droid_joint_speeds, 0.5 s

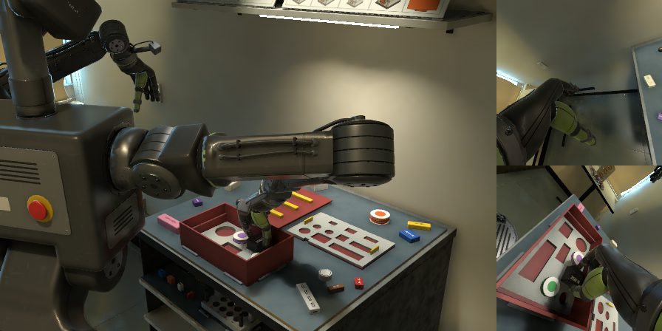R joints 24 101 -53 135 83 -25 -26, 312 -301 50, 15 -9 -98, 52 86 0, 23, tips 15 19 124, 15 70 126, 7 45 63, -10 43 56, -22 41 51. L joints 94 26 -69 90 61 -94 58, 567 87 281, 0 0 -100, -100 0 0, 96, tips 15 12 123, 21 -106 124, 4 -106 125, -13 -107 122, -28 -104 102. Torso joints 379. Base. Camera -637 -565 640, 89 26 -38, 28 -96 -2

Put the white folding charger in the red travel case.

[0.10, 0.10, 0.14, 0.03, 0.31, -0.13, -0.10, 0.62, 0.000, -0.014, 0.000, 0.000, 0.023, 0.000, 0.000, -0.002, 0.019, 0.000, -0.005, 0.014, 0.001, -0.003, 0.010, 0.00, 0.00, 0.00, 0.00, 0.00, 0.00, 0.00, 0.00, 0.000, 0.000, 0.000, 0.000, 0.000, 0.000, 0.000, 0.000, 0.000, 0.000, 0.000, 0.000, 0.000, 0.000, 0.000, 0.000, 0.000, 0.000, 0.000]
